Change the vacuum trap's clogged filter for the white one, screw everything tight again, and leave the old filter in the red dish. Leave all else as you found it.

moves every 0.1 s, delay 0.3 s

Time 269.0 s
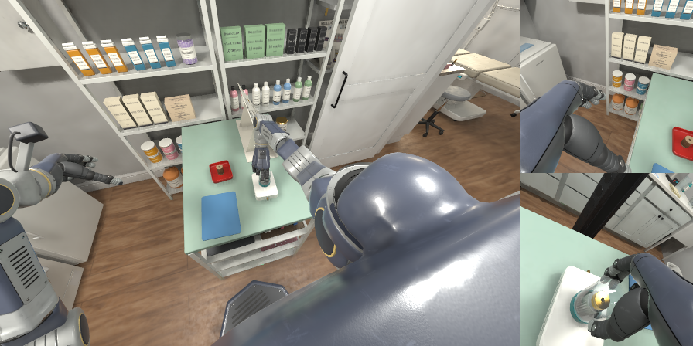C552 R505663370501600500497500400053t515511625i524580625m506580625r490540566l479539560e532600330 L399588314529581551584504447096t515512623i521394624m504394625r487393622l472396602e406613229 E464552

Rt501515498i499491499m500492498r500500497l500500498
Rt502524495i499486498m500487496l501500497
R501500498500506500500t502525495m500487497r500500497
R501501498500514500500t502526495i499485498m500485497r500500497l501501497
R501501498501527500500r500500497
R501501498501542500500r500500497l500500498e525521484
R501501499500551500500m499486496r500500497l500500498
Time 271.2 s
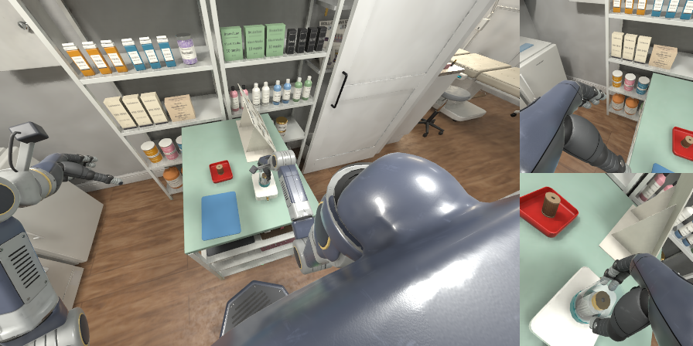C552 R505664370499600499479501598048t515514624i524578625m506577625r490542556l478542551e536635274 L399589314529581551584504447096t515512623i521394624m504394625r487393622l472396602e406613229 E464552

R499500498500553499500
R499500498500553499500
R499500499499553500500
R499500499499553500500
R499500499500553500500
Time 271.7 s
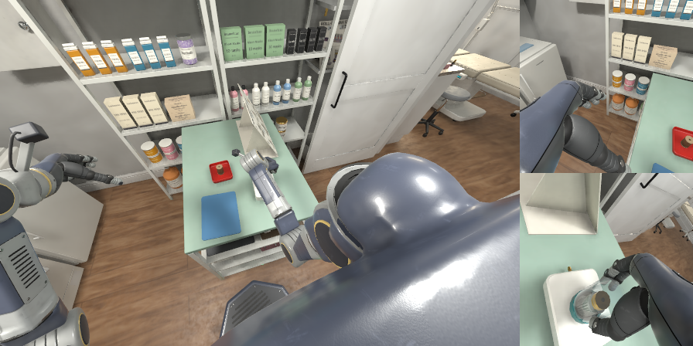C552 R505664370500600501570500571048t515514624i524578626m506577625r490542556l478542551e525632287 L399589314529581551585504447096t515512623i521394624m504394625r487393622l472396602e406613229 E464552

R499500499500553500500
R499499499499541500500
R499499499499519500500
hold
hold
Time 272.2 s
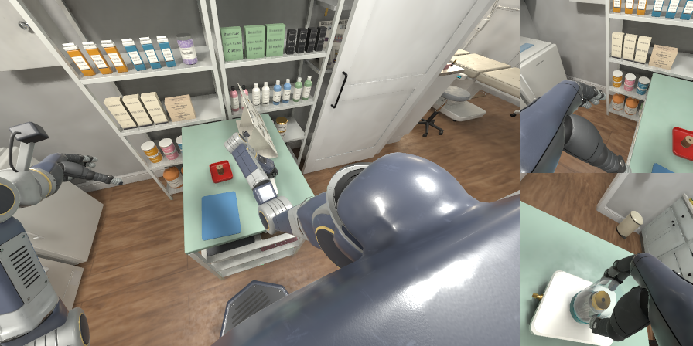C552 R505664370500600501598500481048t515514624i524578626m505577625r490542556l478542551e510619305 L399589314529581551585504447096t515512623i521394624m504394625r487393622l472396602e406613229 E464552

hold
Rt502514498i499492499m500493499
R500499500500499500500t499500500i500499500m500499500
R500500500500494500500t500498500i500501500m500501500
R500500499500485500500t500497500i500502500m500502500
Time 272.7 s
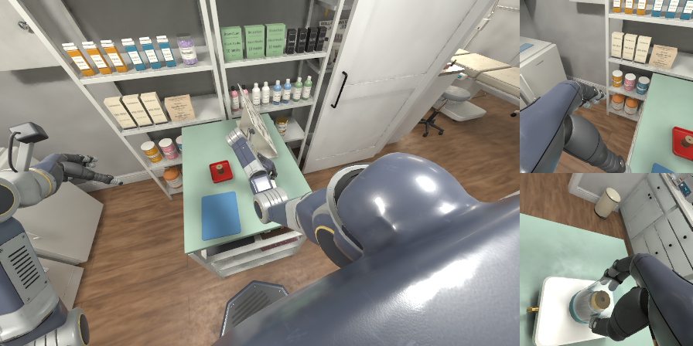C552 R505664370500600500596500472048t515514624i524578626m505577625r490542556l478542551e509618306 L399589314529581551584504447096t515512623i521394624m504394625r487393622l472396602e406613229 E464552

R500500499500469501500t500497500i500503500m500503500
R501500500500454501500t500493500i500507500m500508500r500499502l500499501
R501500499501448500500t500491500i500512500m501512500r500497503l501498505
R501500498501447500500t500494500i500508500r500499506l500499503
R501500499500447500500i500503500m501504500r500499504l501498505
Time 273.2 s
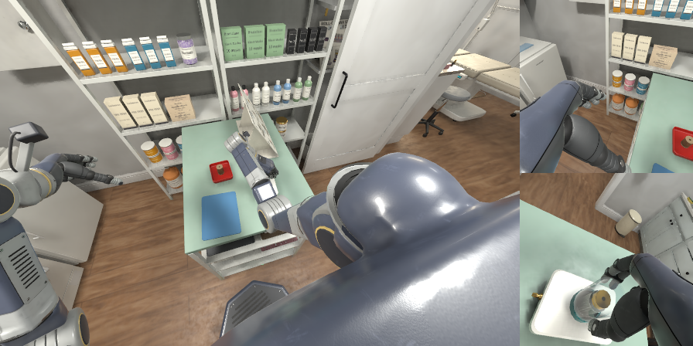C552 R505664370499600500596501527062t515508625i524585626m505585626r490541557l478542552e516626297 L399589314529581551584504447096t515512623i521394624m504394625r487393622l472396602e406613229 E464552

R500499499500447500500r500500503l500499504
R500499499500448500500m500499500r500500502
R501500499500449500500r500500502l500500502
R502500499501450500500r500500502e515503483
R502500500501451501500r500500502l501500501e514501494
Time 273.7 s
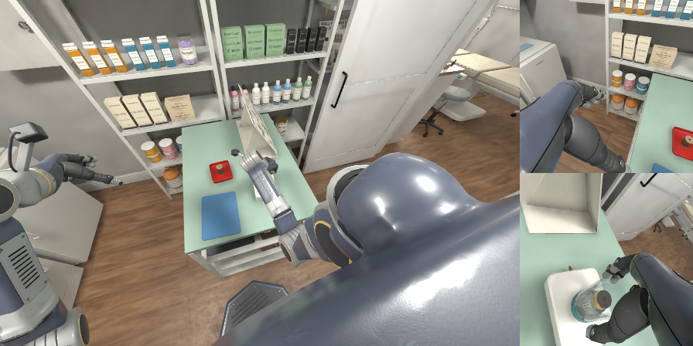C552 R505664370500600499529501596073t515503625i524591626m506591626r490540563l478539558e531634279 L399589314529581551584504447096t515512623i521394624m504394625r487393622l472396602e406613229 E464552

R501500500500451501500r500500502e514499507
R501500500500450501500e516497518
R502500500500449501500
R502500500499448500500
R502500499499447500500
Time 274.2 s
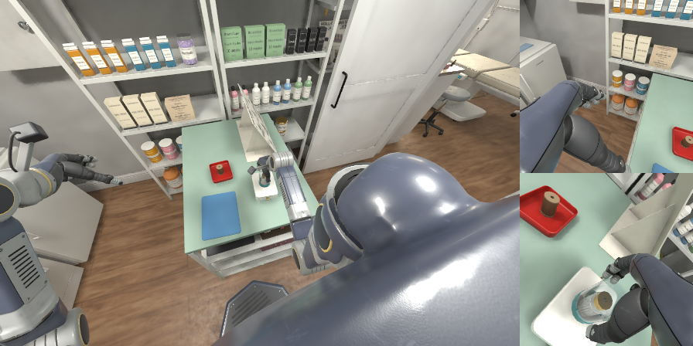C552 R504664370500600500446500584073t515503625i524591626m506591626r490540566l479539559e539634278 L399589314529581551584504447096t515512623i521394624m504394625r487393622l472396602e406613229 E464552

R502500499499446501500
R502499499499446501500
R501498499499447500500
R501498499499447500500
R501498499499447500500
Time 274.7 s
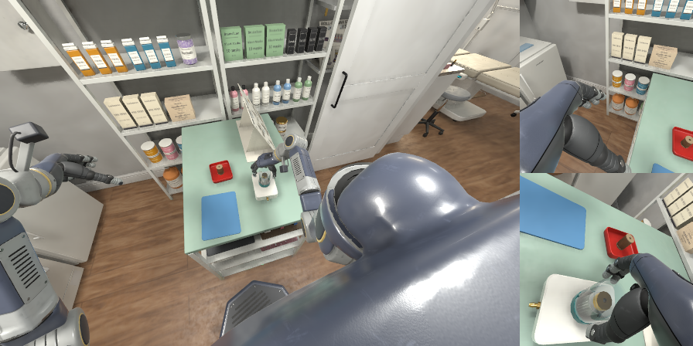C552 R505664370501600501400501499073t515503625i524591626m506591626r490540566l479539559e545627300 L399589314529581551584504447096t515512623i521394624m504394625r487393622l472396602e406613229 E464552

R500498499499447500500
R500498499499447500500
R500498499500447500500
R500499498500447501500
R500498498500461501500
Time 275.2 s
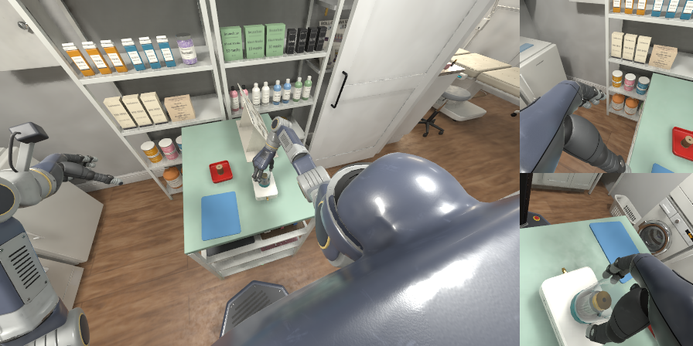C552 R505664370501600500457500410073t515503625i524591626m506591626r490540566l479539559e540608324 L399589314529581551585504447096t515512623i521394624m504394625r487393622l472396602e406613229 E464552

R501498498500483500500
R501499498
hold
Ri500501500
Rt500504500i500497500m500495500
